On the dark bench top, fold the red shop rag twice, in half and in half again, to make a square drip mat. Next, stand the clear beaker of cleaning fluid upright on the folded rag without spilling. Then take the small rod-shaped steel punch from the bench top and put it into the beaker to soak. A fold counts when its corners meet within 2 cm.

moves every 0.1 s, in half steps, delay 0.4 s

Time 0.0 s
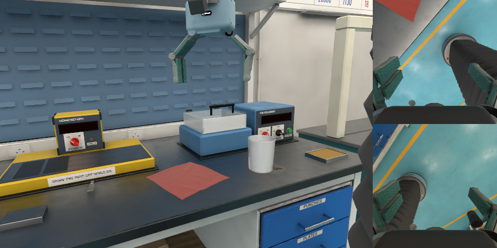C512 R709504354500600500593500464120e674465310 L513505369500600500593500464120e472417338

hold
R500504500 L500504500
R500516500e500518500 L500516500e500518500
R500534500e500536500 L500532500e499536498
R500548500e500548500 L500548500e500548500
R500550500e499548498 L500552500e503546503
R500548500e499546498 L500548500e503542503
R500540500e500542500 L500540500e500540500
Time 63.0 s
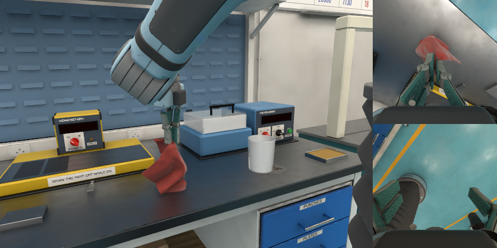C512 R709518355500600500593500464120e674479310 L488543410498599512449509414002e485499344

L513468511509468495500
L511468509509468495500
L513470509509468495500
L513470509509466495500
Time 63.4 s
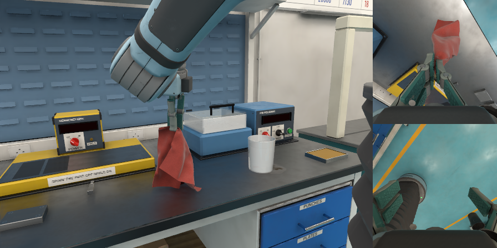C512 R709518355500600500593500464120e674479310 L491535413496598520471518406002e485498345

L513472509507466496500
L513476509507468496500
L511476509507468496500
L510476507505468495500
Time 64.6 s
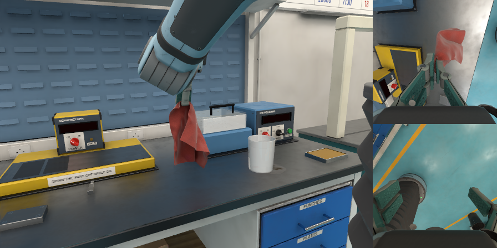C512 R709518355500600500593500464120e674479310 L499519418487595529538531413002e494496352

hold
hold
hold
hold
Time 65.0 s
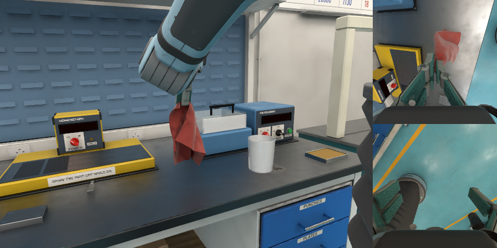C512 R709518355500600500593500464120e674479310 L498519418487595529538531413002e494497353

hold
hold
hold
hold
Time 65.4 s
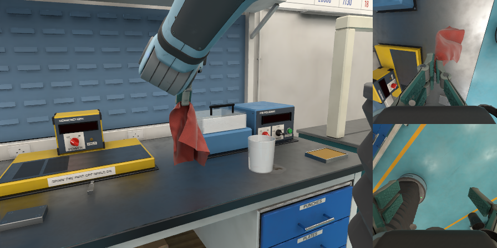C512 R709518355500600500593500464120e674479310 L499519418487595529538531413002e494497353

hold
hold
hold
hold
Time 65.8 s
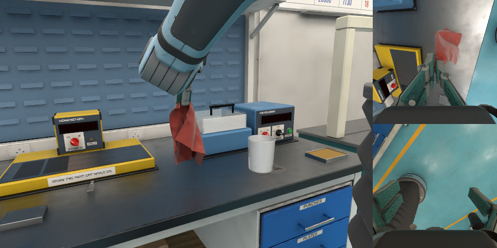C512 R709518355500600500593500464120e674479310 L498519418487595529538531413002e494497353

hold
hold
hold
hold
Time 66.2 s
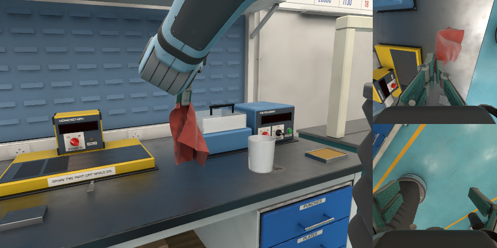C512 R709518355500600500593500464120e674479310 L498519418487595529538531413002e494497353

hold
hold
hold
hold
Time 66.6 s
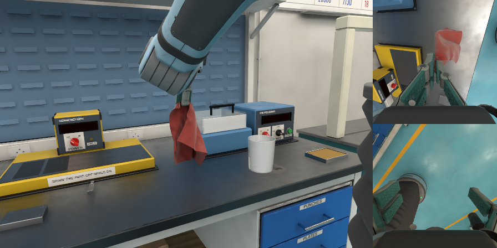C512 R709518355500600500593500464120e674479310 L498519418487595529538531413002e494497353

hold
hold
hold
hold
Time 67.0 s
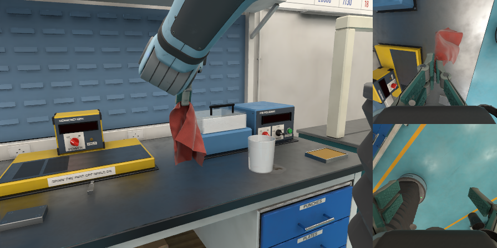C512 R709518355500600500593500464120e674479310 L498519418487595529538531413002e494497353

hold
hold
hold
hold
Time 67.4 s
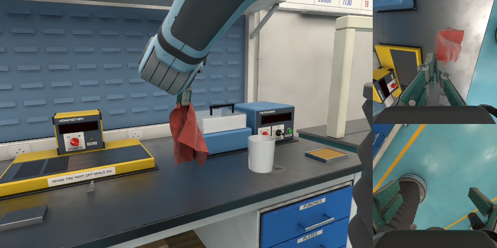C512 R709518355500600500593500464120e674479310 L498519418487595529538531413002e494497353

hold
hold
hold
hold
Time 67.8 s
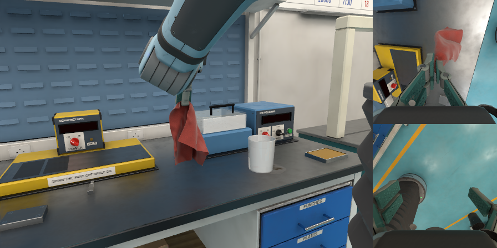C512 R709518355500600500593500464120e674479310 L498519418487595529538531413002e494497353

hold
hold
hold
hold
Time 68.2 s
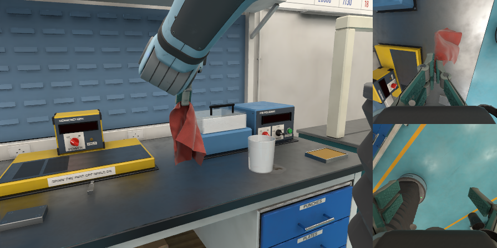C512 R709518355500600500593500464120e674479310 L498519418487595529538531413002e494497353

hold
hold
hold
hold
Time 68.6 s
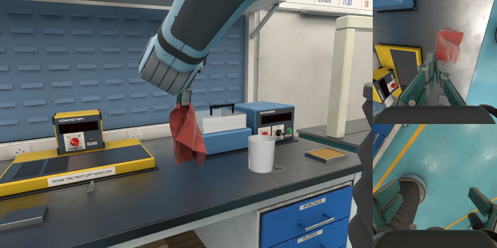C512 R709518355500600500593500464120e674479310 L498519418487595529538531413002e494497353

hold
hold
hold
hold
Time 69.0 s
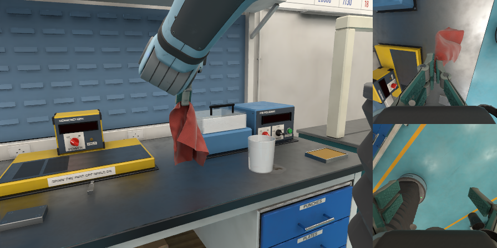C512 R709518355500600500593500464120e674479310 L498519418487595529538531413002e494497353

hold
hold
hold
hold
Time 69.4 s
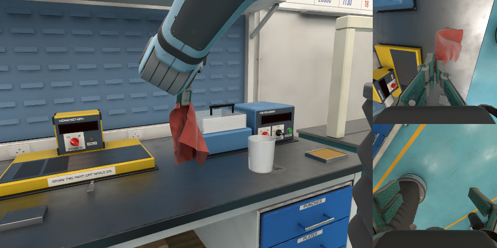C512 R709518355500600500593500464120e674479310 L498519418487595529538531413002e494497353

hold
hold
hold
hold
hold
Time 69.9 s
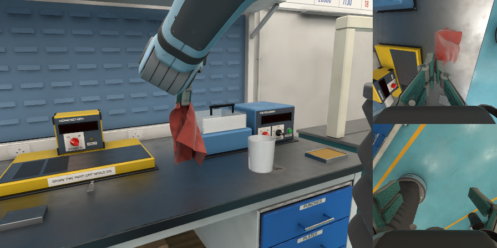C512 R709518355500600500593500464120e674479310 L498519418487595529538531413002e494497353

hold
hold
hold
hold
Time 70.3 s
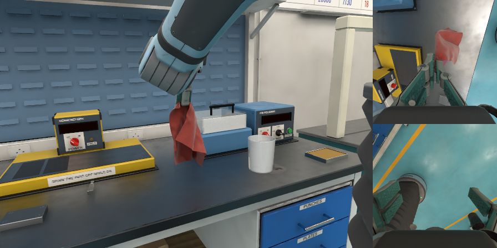C512 R709518355500600500593500464120e674479310 L498519418487595529538531413002e494497353

hold
hold
hold
hold
hold
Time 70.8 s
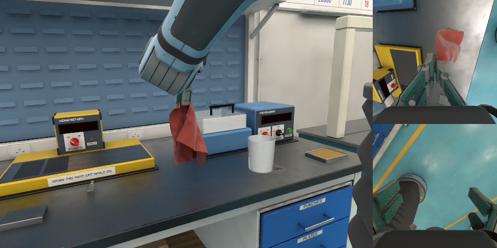C512 R709518355500600500593500464120e674479310 L498519418487595529538531413002e494497353

hold
hold
hold
hold
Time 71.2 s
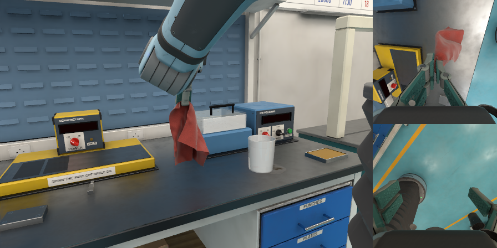C512 R709518355500600500593500464120e674479310 L498519418487595529538531413002e494497353

hold
hold
hold
hold
hold
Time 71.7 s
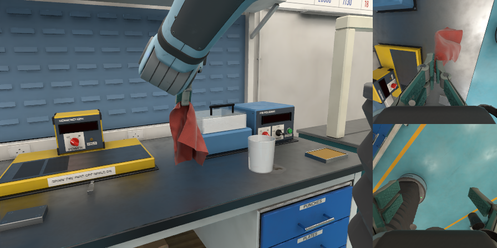C512 R709518355500600500593500464120e674479310 L498519418487595529538531413002e494497353

hold
hold
hold
hold
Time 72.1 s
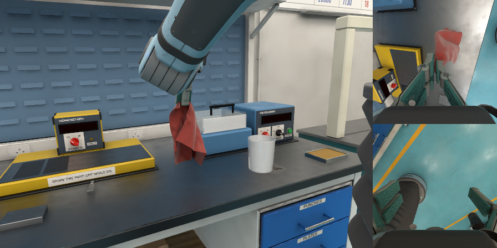C512 R709518355500600500593500464120e674479310 L498519418487595529538531413002e494497353

hold
hold
hold
hold
hold
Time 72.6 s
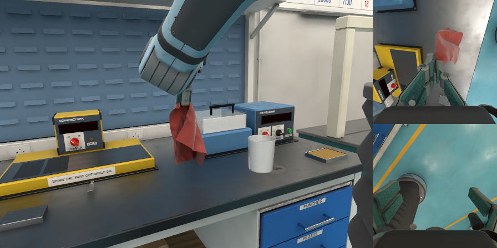C512 R709518355500600500593500464120e674479310 L498519418487595529538531413002e494497353

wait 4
L511502501504488493500
L520504505506474486500
L524504506508468485500
L524504504508468485500
L524504504510468483500
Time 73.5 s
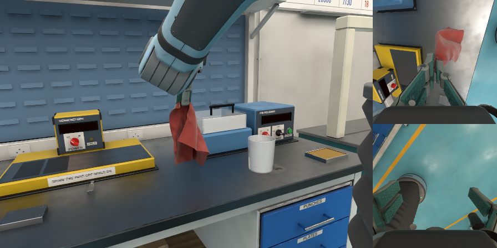C512 R709518355500600500593500464120e674479310 L498519418487595529538531413002e494497353

R499500498 L524504504510470483500
L522504506508470483500
L522504506506468484500
L524504506506468486500
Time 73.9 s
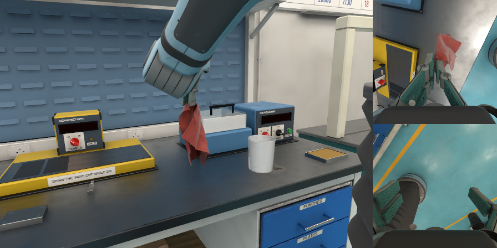C512 R709518355500600500593500464120e674479310 L503520419490594532560531426002e496498352

L526502505509468487500
L526502505507468488500
L526504503504466486500
L526504505504466486500
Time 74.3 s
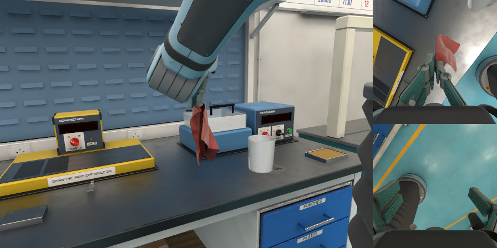C512 R709518354500600500593500464120e674479310 L508521421494593536579526444002e498500352

L524504506505468488500
L526504505506466490500
L528504505504466491500
L528502505504466491500
